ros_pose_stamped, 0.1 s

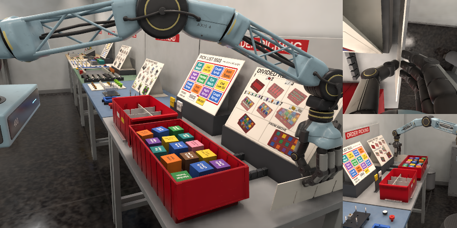R 965 -226 112, 3 -5 -100, 17 -98 5, 0, tips 0 -12 175, 30 9 177, 0 8 178, -30 7 177. Base. Camera 380 -726 508, 27 91 -31, 96 -28 2
pose: {position: {x: 0.9648, y: -0.2259, z: 0.1117}, orientation: {x: 0.996, y: 0.088, z: 0.012, w: 0.026}}
gripper: {position: 0.0000}
thumb: {thumb_x: 0.0000, thumb_y: -0.0124, thumb_z: 0.1746}
index: {index_x: 0.0303, index_y: 0.0091, index_z: 0.1771}
middle: {middle_x: 0.0000, middle_y: 0.0079, middle_z: 0.1775}
ring: {ring_x: -0.0303, ring_y: 0.0068, ring_z: 0.1771}
base: {forward: 0.0000, left: 0.0000, turn_left: 0.000}

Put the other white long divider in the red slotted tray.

pose: {position: {x: 0.9649, y: -0.2259, z: 0.1244}, orientation: {x: 0.996, y: 0.088, z: 0.012, w: 0.026}}
gripper: {position: 0.0002}
thumb: {thumb_x: 0.0000, thumb_y: 0.0086, thumb_z: 0.1630}
index: {index_x: 0.0303, index_y: -0.0023, index_z: 0.1723}
middle: {middle_x: 0.0000, middle_y: -0.0033, middle_z: 0.1724}
ring: {ring_x: -0.0303, ring_y: -0.0037, ring_z: 0.1725}
